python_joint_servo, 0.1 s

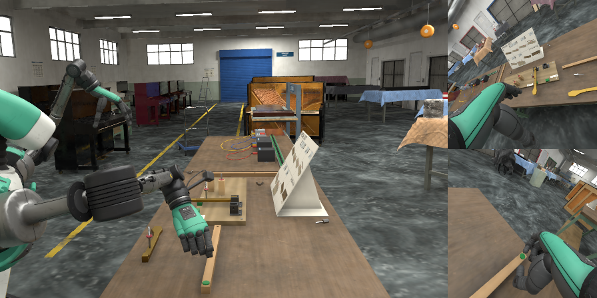R joints 121 35 -110 101 77 -108 153, 546 -207 925, 20 -2 -98, 0 -100 2, 15, tips 17 26 106, 17 69 108, 6 43 74, -10 40 66, -22 39 60. L joints 113 71 -42 104 87 -115 29, 419 354 1216, 0 0 -100, -100 0 0, 96, tips 15 12 123, 21 -106 124, 4 -106 125, -13 -107 122, -28 -104 102. Torso joints 180. Base. Camera 215 -1110 1376, 39 90 -18, 92 -40 -2
right.servo_j([2.114, 0.618, -1.917, 1.760, 1.337, -1.893, 2.678])
right.gripper.move(0.015)
right.move_thumb(0.017, 0.026, 0.106)
right.move_index(0.017, 0.069, 0.108)
right.move_middle(0.006, 0.043, 0.074)
right.move_ring(-0.010, 0.040, 0.066)
right.move_little(-0.022, 0.039, 0.060)
left.servo_j([1.979, 1.232, -0.734, 1.816, 1.524, -2.006, 0.513])
left.gripper.move(0.096)
left.move_thumb(0.015, 0.012, 0.123)
left.move_index(0.021, -0.106, 0.124)
left.move_middle(0.004, -0.106, 0.125)
left.move_ring(-0.013, -0.107, 0.122)
left.move_little(-0.028, -0.104, 0.102)
torso.move(0.180)
base.move(0.000, 0.000, 0.000)

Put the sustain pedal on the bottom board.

right.servo_j([2.115, 0.615, -1.916, 1.760, 1.338, -1.896, 2.681])
right.gripper.move(0.016)
right.move_little(-0.021, 0.039, 0.060)
left.servo_j([1.977, 1.238, -0.733, 1.816, 1.527, -2.004, 0.509])
base.move(-0.004, -0.031, 0.017)
